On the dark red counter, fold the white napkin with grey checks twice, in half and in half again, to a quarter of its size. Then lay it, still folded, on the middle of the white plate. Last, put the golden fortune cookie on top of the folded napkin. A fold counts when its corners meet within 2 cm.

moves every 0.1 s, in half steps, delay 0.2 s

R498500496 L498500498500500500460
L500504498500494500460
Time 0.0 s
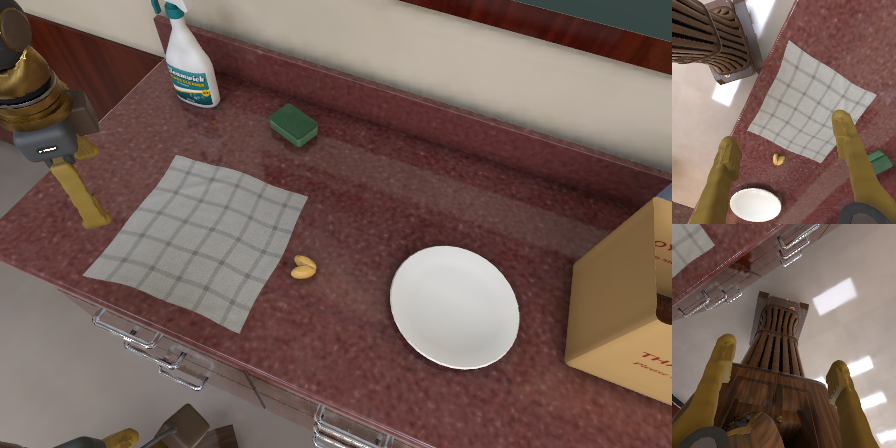C558 R463610244500600499539499408100e459519176 L430610329501600499461501592100e411516264

L506512494500484500460
R496498500 L514520488500474500460
L522526485500464500460
L526530483500458500479
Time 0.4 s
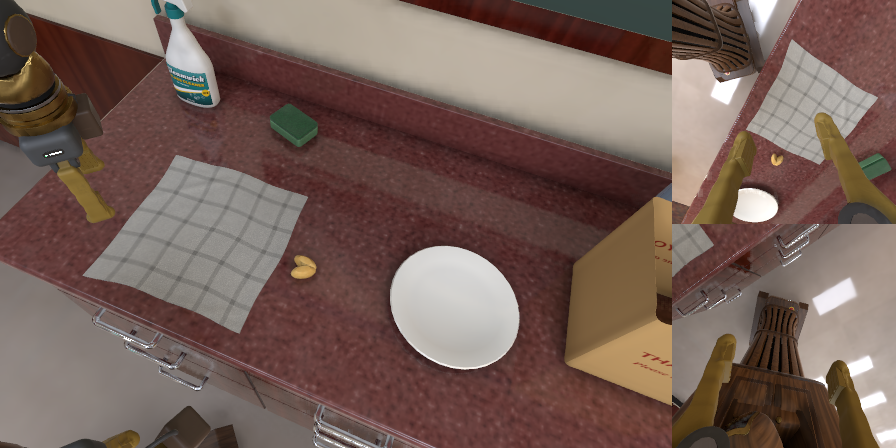C558 R463610244500600499539499408100e459519176 L430611329501600499456501590057e412517264

L526532483500456500500e552530513
L524532483500454500500e540524517
L524532483500454500500e533520523
L522530485500454500500e535520523
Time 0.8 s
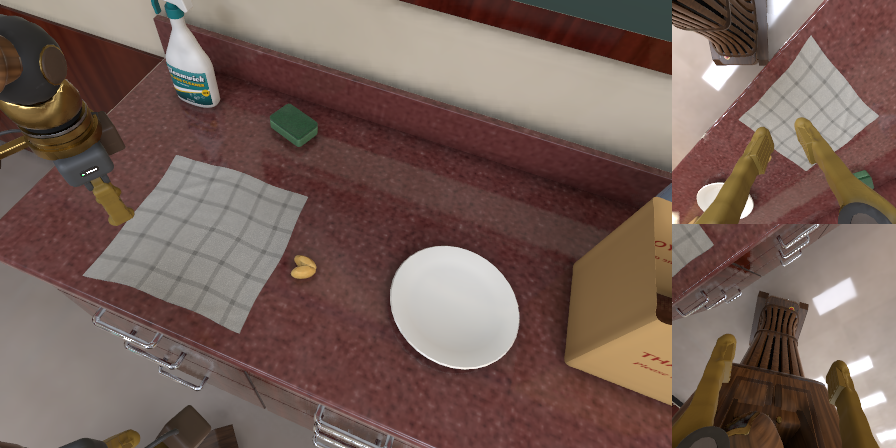C558 R463610244500600499539499408100e459519176 L435616326500600499436501577026e418520262

L522530485502454500500e535520523
L522528485502454498500e535520523
L522528485500454498500e535520523
L520526485500454498500e535522523
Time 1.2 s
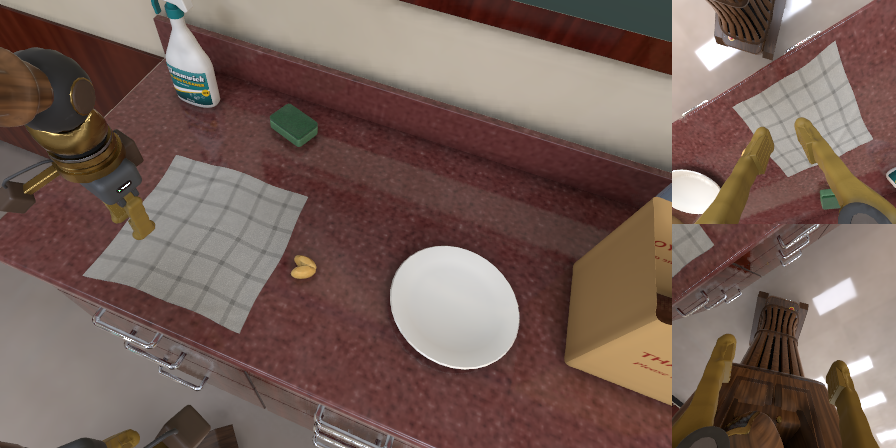C558 R463610244500600499539499408100e459519176 L440622324500600500417500556026e419521263

L522526485500454500500e535524523
L520526485500454500500e535524523
L520526487500454500500e537524523
L520526487500454498500e537524523
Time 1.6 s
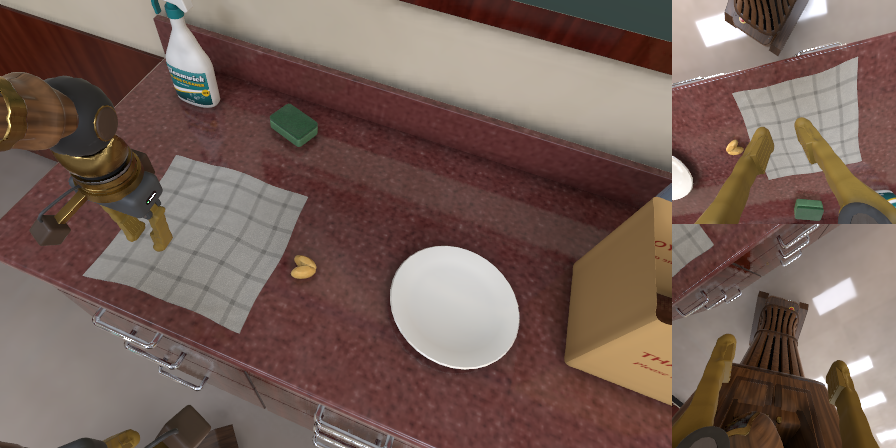C558 R463610244500600499539499408100e459519176 L444627321500600500405500531026e421522265

L520526487500454498500e537526523
L520526485500454500500e537528521
L520526485500454500500e539528521
L520526485500454500500e539528521
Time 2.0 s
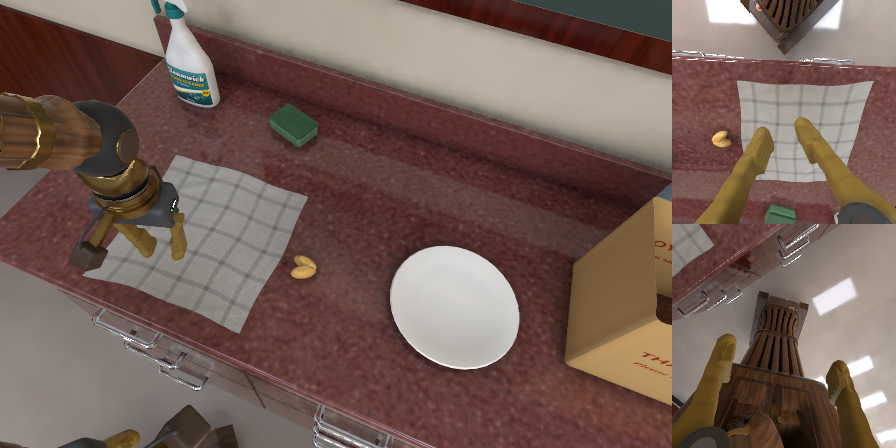C558 R463610244500600499539499408100e459519176 L448632319501600500400501504026e423523267

L520526485500454498500e539530521
L520526487500454498500e539530519
L520526487500454498500e539532519
L520526487500454500500e541534519
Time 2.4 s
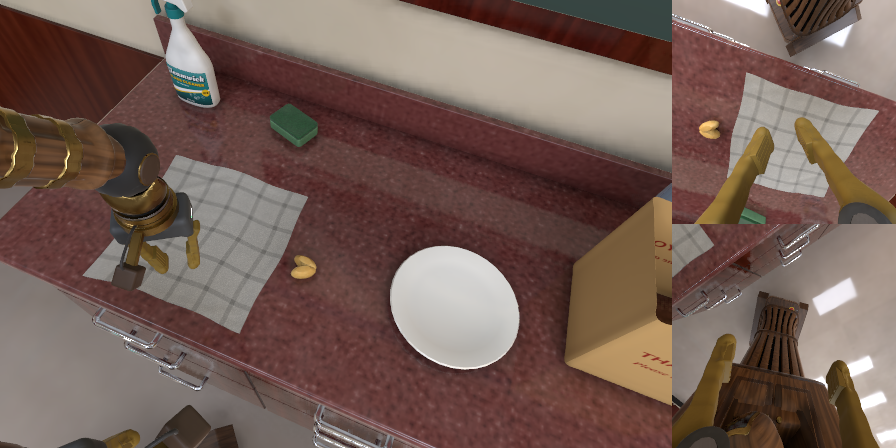C558 R463610244500600499539499408100e459519176 L452637317500600500403500476026e426525268

L520528485500454500500e540534517
L522528485500454500500e540536517
L522528485500454500500e540536517
L522528485500454500500e540538515
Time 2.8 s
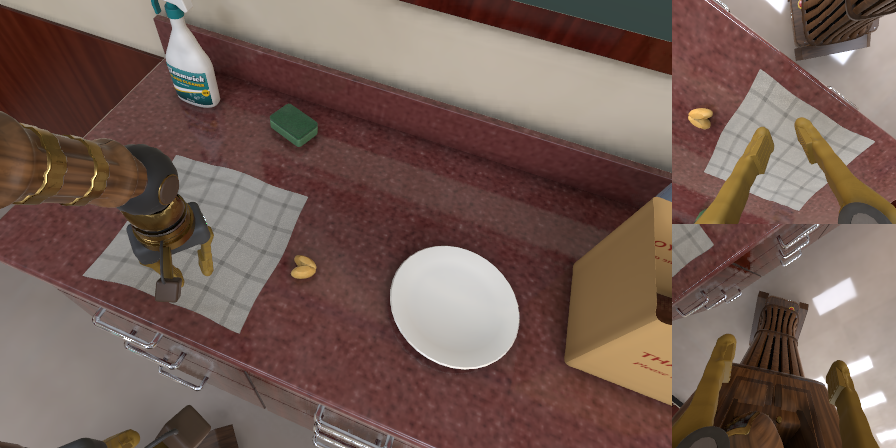C558 R463610244500600499539499408100e459519176 L456641315500600500413500450026e428527270

L522530485500454498500e542540513
L524530483500454498500e542542513
L524532483500454498500e544542511
L524532483500454500500e544544511
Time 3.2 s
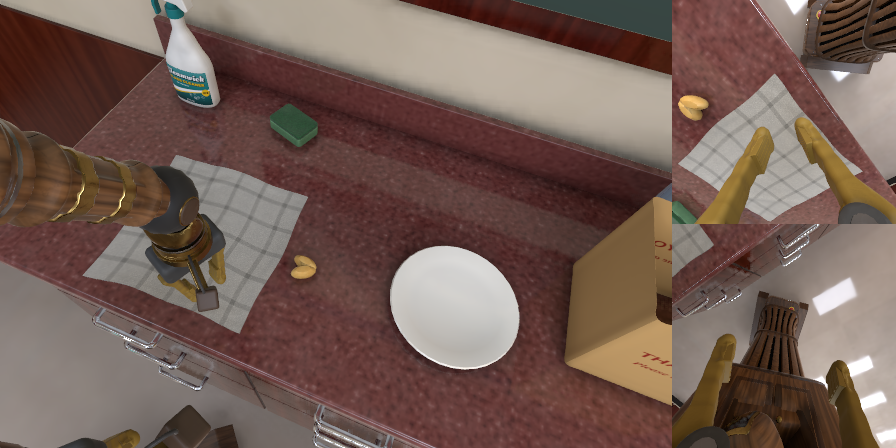C558 R463610244500600499539499408100e459519176 L461647312500600500433500426026e433531272

L526534483500454500500e544548511
L526542483500456500500e544552517
L524554483500460500500e547558525
L516564488500470498500
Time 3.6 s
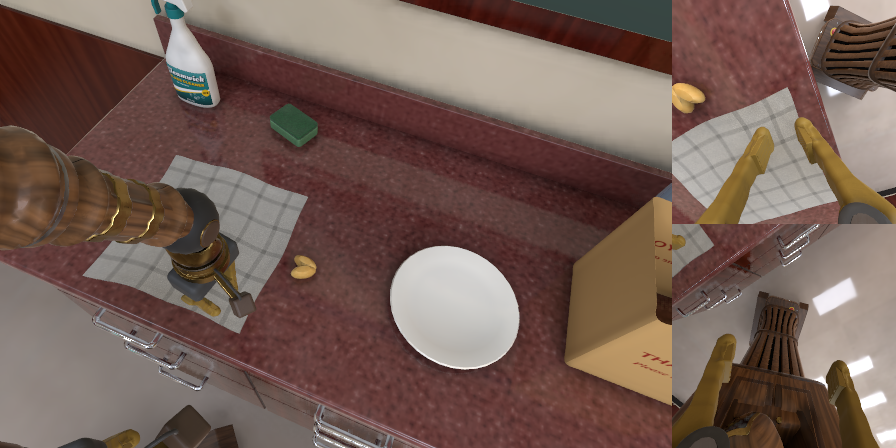C558 R463610244500600499539499408100e459519176 L465653310500600500452500412026e436534272

L508570494
L500556496
L498532498
hold
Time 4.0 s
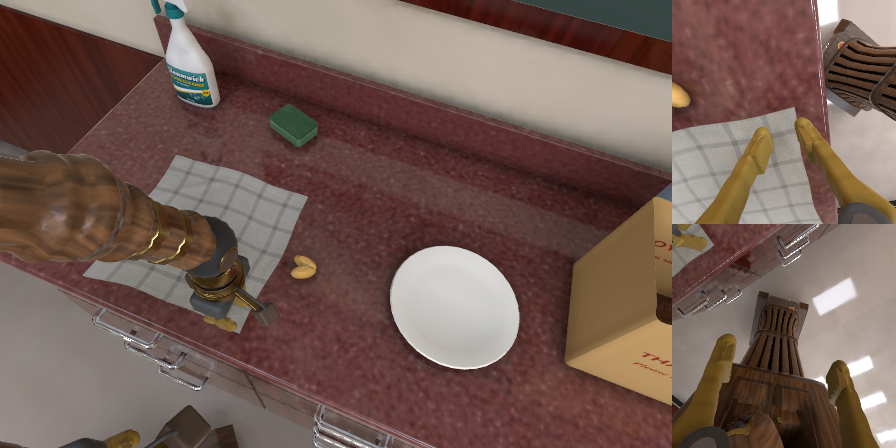C558 R463610244500600499539499408100e459519176 L468665308500600500467500406026e442542278

hold
hold
hold
L496498500
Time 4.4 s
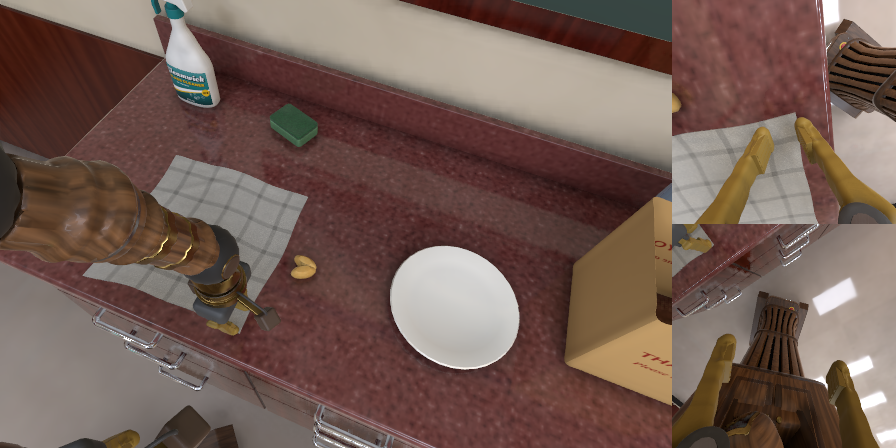C558 R463610244500600499539499408100e459519176 L468666308500600500467500406026e442543279

L494498500
L492496500
hold
hold
